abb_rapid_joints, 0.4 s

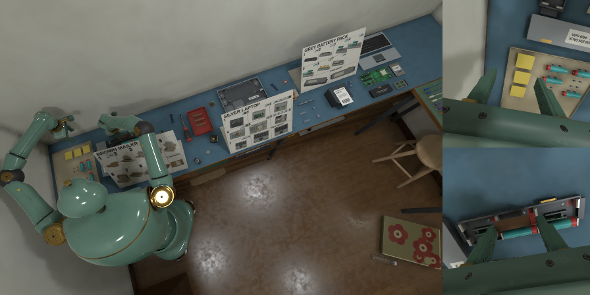R joints 123 6 -127 75 -80 76 33, 575 -50 54, 0 0 -100, 1 -100 0, 64. L joints 128 25 -116 69 148 -102 -21, 618 190 170, 0 0 -100, -100 1 0, 61. Torso joints 226. Base. Camera -100 -482 1354, 29 -8 -95, -33 -94 -2
T_ROB_R: MoveAbsJ [123.1,6.4,-127.1,75.3,-80.2,76.0,33.3], vmax, fine, tool0;
T_ROB_R: g_MoveTo 64.0;
T_ROB_L: MoveAbsJ [127.8,24.6,-116.4,69.4,147.7,-101.5,-20.6], vmax, fine, tool0;
T_ROB_L: g_MoveTo 61.4;
Set_torso [226.2];
Set_base [0.0,0.0,0.0];

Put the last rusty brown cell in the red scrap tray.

T_ROB_R: MoveAbsJ [123.3,6.2,-127.0,75.0,-80.1,76.4,33.0], vmax, fine, tool0;
T_ROB_R: g_MoveTo 56.7;
